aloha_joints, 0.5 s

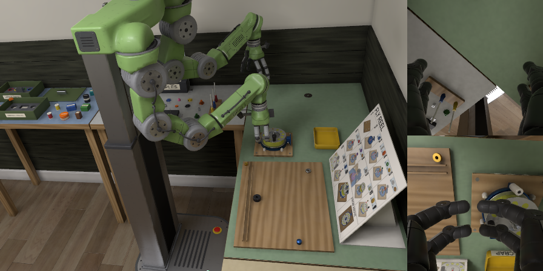R joints -43 -3 41 76 122 143 70, 403 92 92, 6 1 -100, -10 100 1, 8, tips 19 -14 130, 18 11 130, -18 13 130, -18 -13 130. L joints 49 -27 89 53 115 154 -159, 333 486 179, 0 0 -100, 70 -71 0, 126, tips 18 74 147, 18 -74 147, -18 -74 147, -18 74 147. Torso joints 746. Base. Camera 538 -1178 1041, -24 78 -58, 97 21 -12
[0.852, -0.471, 1.554, 0.925, 2.008, 2.686, -2.780, 1.00, 0.018, 0.074, 0.147, 0.018, -0.074, 0.147, -0.018, -0.074, 0.147, -0.018, 0.074, 0.147, -0.750, -0.052, 0.713, 1.325, 2.123, 2.498, 1.228, 0.06, 0.019, -0.014, 0.130, 0.018, 0.011, 0.130, -0.018, 0.013, 0.130, -0.018, -0.013, 0.130, 0.746, 0.000, 0.000, 0.000]

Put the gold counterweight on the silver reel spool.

[0.852, -0.464, 1.546, 0.924, 2.011, 2.682, -2.776, 1.00, 0.018, 0.074, 0.147, 0.018, -0.074, 0.147, -0.018, -0.074, 0.147, -0.018, 0.074, 0.147, -0.751, -0.342, 0.603, 1.670, 2.261, 2.203, 1.321, 0.20, 0.019, -0.021, 0.131, 0.018, 0.021, 0.131, -0.018, 0.022, 0.131, -0.018, -0.022, 0.131, 0.746, 0.000, 0.000, 0.000]
